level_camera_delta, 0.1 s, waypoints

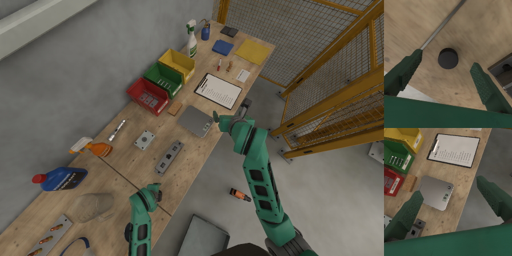R 157 502 261, 1 71 71, 100 1 -2, 104. L -191 798 -86, 0 100 0, 6 0 100, 92. Base. Camera 1726, 0 93 36, 100 0 0

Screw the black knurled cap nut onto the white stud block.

R500500500 L500521501501501500464 B500500500
